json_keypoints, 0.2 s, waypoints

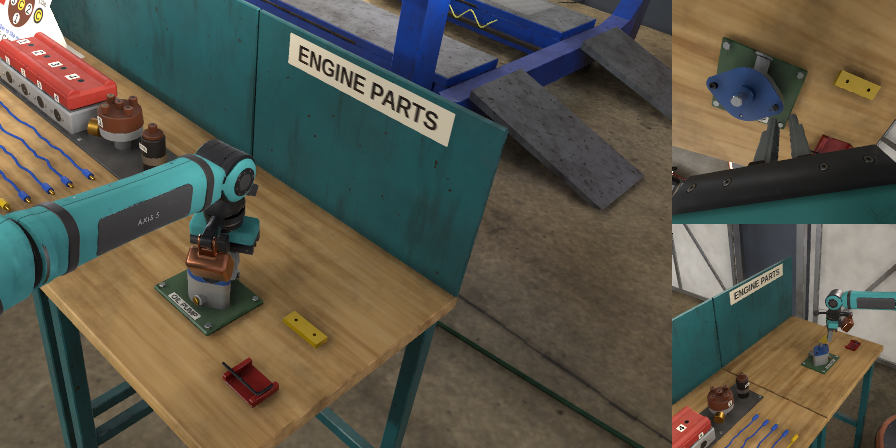R 527 322 117, 5 5 -100, 84 -55 2, 15. Camera 267 -564 930, 37 71 -60, 91 -39 11
{"arm": {"points": [520.0, 316.0, 236.3, 511.9, 331.8, 116.3, 541.3, 312.7, 116.9]}}

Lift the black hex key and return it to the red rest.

{"arm": {"points": [494.5, 244.7, 232.5, 501.5, 265.3, 113.2, 535.2, 257.7, 119.0]}}
